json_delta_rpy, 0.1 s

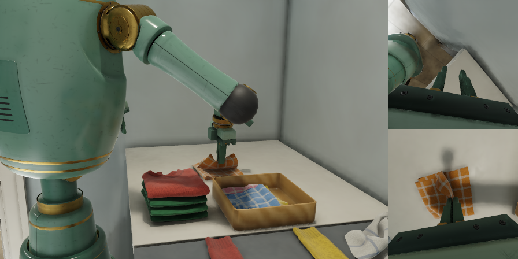R 368 -343 850, 10 8 -99, -68 -72 -13, 3. L 374 88 887, 30 0 -95, 91 -30 29, 30. Base. Camera -654 -786 1222, 86 46 -24, 47 -88 1

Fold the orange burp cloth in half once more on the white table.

{"right": {"position": {"x": -0.3, "y": -0.3, "z": -1.1}, "rotation": {"roll": 1.5, "pitch": -1.7, "yaw": 0.0}, "grip": 0.03}}
